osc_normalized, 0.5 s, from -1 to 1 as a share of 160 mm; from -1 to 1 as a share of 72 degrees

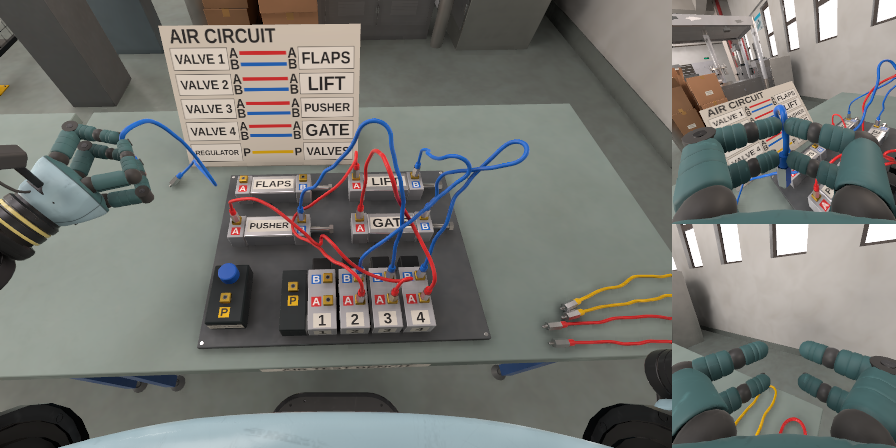R 277 -619 999, 48 -87 0, -87 -48 0, 26, tips 18 -21 109, 19 21 109, -19 21 109, -19 -21 109. L 440 268 1113, 82 -57 0, -56 -80 -20, 1, tips 19 7 108, 19 -9 109, -19 -11 108, -19 10 107. Base. Head 0 57. Camera 120 1 1410, 54 0 -84, 0 -100 0

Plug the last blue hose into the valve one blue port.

[0.000, 0.000, 0.000, 0.000, 0.000, 0.000, 0.53, 0.000, 0.000, 0.000, 0.000, 0.000, 0.000, 0.000, 0.000, 0.000, 0.000, 0.000, 0.000, -0.367, -0.389, -0.167, -0.027, -0.062, -0.280, 1.00, 0.000, 0.000, 0.000, 0.000, 0.000, 0.000, 0.000, 0.000, 0.000, 0.000, 0.000, 0.000, 0.000, 0.000, 0.000, 0.000, 0.000]
